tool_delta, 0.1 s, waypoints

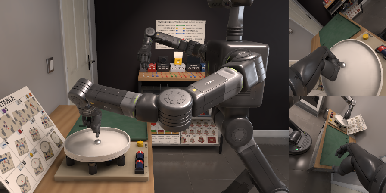R 12 260 1558, 0 100 0, -33 0 -94, 36, tips 15 21 124, 24 72 125, 6 72 125, -10 40 66, -21 39 60. L -180 407 863, 1 100 0, 0 0 -100, 0, tips 21 -45 80, 17 -48 125, 6 -43 74, -10 -40 67, -22 -39 59. Base. Camera 524, 0 28 96, 100 -1 0

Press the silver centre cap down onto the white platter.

R501500500500500499499t500500500i500499500m500500500r500501500l500500499 L500501504500499499500t500500500i500499500m500500500r500501500l500501500 B500500500
